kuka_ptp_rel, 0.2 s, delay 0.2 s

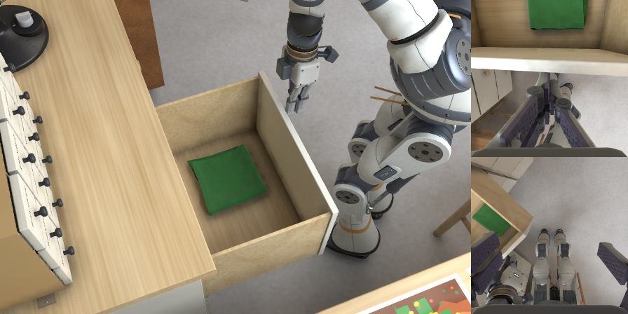R joints 119 3 81 71 113 90 -113, 405 29 962, 0 0 -100, 0 -100 0, 120. L joints 141 -8 20 131 -63 -20 128, 237 162 763, -6 19 -98, 71 -69 -17, 0. Torso joints 443. Camera 65 875 1739, 21 -47 -86, -91 -41 0

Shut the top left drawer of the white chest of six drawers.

R: PTP_REL {A1 0.05, A2 0.06, A3 0.02, A4 0.14, A5 0.00, A6 -0.01, A7 0.08}
R: GRIP(120.0)
L: PTP_REL {A1 -0.15, A2 1.47, A3 -2.73, A4 -1.37, A5 -2.57, A6 -0.30, A7 -1.06}
